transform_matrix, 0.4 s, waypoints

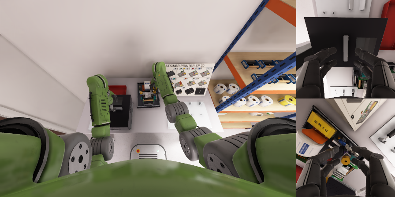R 589 -67 116, 0 1 -100, -69 -72 0, 32, tips 18 -24 146, 18 24 146, -18 24 147, -18 -24 147. L 413 254 183, 0 0 -100, 100 0 0, 46, tips 18 31 147, 18 -31 146, -18 -31 147, -18 31 146. Base. Head 0 60. Camera 100 1 826, 50 0 -87, 0 -100 0
right matrix: 0.723 -0.691 0.000 0.589 -0.691 -0.723 0.006 -0.067 -0.004 -0.005 -1.000 0.116; gripper: 0.032; thumb: 0.018 -0.024 0.146; index: 0.018 0.024 0.146; middle: -0.018 0.024 0.147; ring: -0.018 -0.024 0.147
left matrix: -0.003 1.000 -0.001 0.413 1.000 0.003 -0.002 0.254 -0.002 -0.001 -1.000 0.183; gripper: 0.046; thumb: 0.018 0.031 0.147; index: 0.018 -0.031 0.146; middle: -0.018 -0.031 0.147; ring: -0.018 0.031 0.146
base: 0.000 0.000 0.000
head: 0.002 1.048

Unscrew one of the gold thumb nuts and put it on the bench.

right matrix: 0.335 -0.942 0.002 0.583 -0.942 -0.335 0.005 -0.072 -0.004 -0.004 -1.000 0.116; gripper: 0.031; thumb: 0.018 -0.023 0.146
left matrix: -0.003 1.000 0.000 0.413 1.000 0.003 0.000 0.254 0.000 0.000 -1.000 0.183; gripper: 0.047; index: 0.018 -0.032 0.146; middle: -0.018 -0.032 0.146
